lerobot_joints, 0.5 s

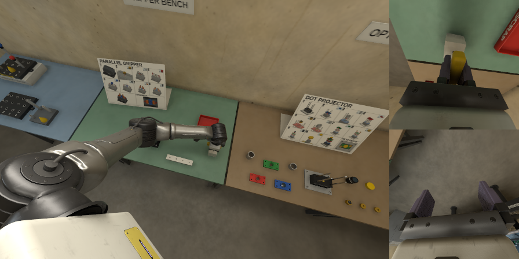R joints -32 103 8 120 88 -63 35, 368 -456 409, 0 0 -100, 0 -100 0, 94. L joints 33 25 -60 74 -138 76 -18, 493 179 112, 0 0 -100, 86 50 0, 17. Torso joints 673. Base. Head 45 64. Camera 204 44 941, 31 31 -90, 71 -71 0
{"right_j1.pos": -31.9, "right_j2.pos": 103.4, "right_j3.pos": 7.5, "right_j4.pos": 120.2, "right_j5.pos": 87.5, "right_j6.pos": -62.7, "right_j7.pos": 35.4, "right_grip.pos": 100, "left_j1.pos": 33.2, "left_j2.pos": 24.9, "left_j3.pos": -60.2, "left_j4.pos": 74.1, "left_j5.pos": -138.2, "left_j6.pos": 76.0, "left_j7.pos": -18.4, "left_grip.pos": 18, "t1.pos": 673.4, "forward.pos": 0.0, "left.pos": 0.0, "turn_left.pos": 0.0, "pan.pos": 44.9, "tilt.pos": 64.1}

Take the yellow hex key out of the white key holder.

{"right_j1.pos": -31.9, "right_j2.pos": 103.4, "right_j3.pos": 7.5, "right_j4.pos": 120.2, "right_j5.pos": 87.5, "right_j6.pos": -62.7, "right_j7.pos": 35.4, "right_grip.pos": 100, "left_j1.pos": 34.4, "left_j2.pos": 27.5, "left_j3.pos": -59.0, "left_j4.pos": 81.5, "left_j5.pos": -136.8, "left_j6.pos": 81.7, "left_j7.pos": -16.1, "left_grip.pos": 8, "t1.pos": 673.3, "forward.pos": 0.0, "left.pos": 0.0, "turn_left.pos": 0.0, "pan.pos": 44.9, "tilt.pos": 64.1}
